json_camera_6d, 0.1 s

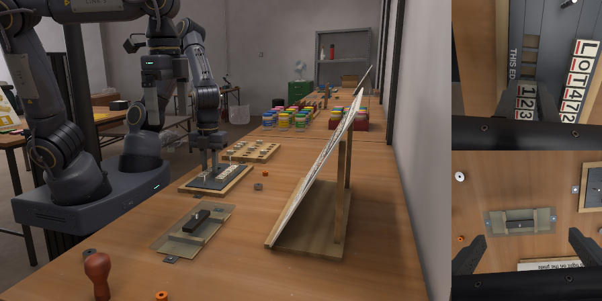R -120 -78 713, 4 96 26, 37 -26 89, 110. L -50 60 1053, 3 97 26, 92 7 -38, 24. Base. Camera 361, -4 -96 -26
{"right": {"position": [-0.120, -0.078, 0.713], "rotation": [-0.929, -0.063, 0.366, 0.369, -0.256, 0.893], "gripper": 0.110}, "left": {"position": [-0.050, 0.060, 1.053], "rotation": [0.389, -0.249, 0.887, 0.921, 0.070, -0.384], "gripper": 0.024}, "base": [0.000, 0.000, 0.000]}

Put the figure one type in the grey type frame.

{"right": {"position": [-0.120, -0.078, 0.712], "rotation": [-0.929, -0.062, 0.366, 0.369, -0.256, 0.893], "gripper": 0.110}, "left": {"position": [-0.050, 0.060, 1.053], "rotation": [0.388, -0.250, 0.887, 0.921, 0.069, -0.384], "gripper": 0.036}, "base": [0.000, 0.000, 0.000]}
